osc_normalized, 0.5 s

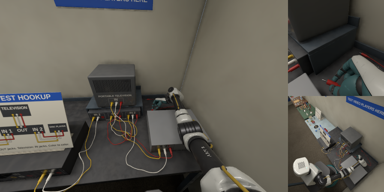R 626 -341 65, -12 58 -80, 98 20 0, 0, tips 15 37 124, 16 59 125, 7 44 64, -10 42 57, -21 41 52. Base. Head -21 32. Camera 106 -37 629, 75 -31 -58, -36 -93 2

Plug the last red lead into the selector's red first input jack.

[-0.018, -0.016, 0.141, 0.174, -0.004, -0.003, 1.00, 0.000, 0.000, 0.000, 0.000, 0.000, 0.000, 0.000, 0.000, 0.000, 0.000, 0.000, 0.000, 0.000, 0.000, 0.000, 0.000, 0.000, 0.000, 0.000, 0.000]
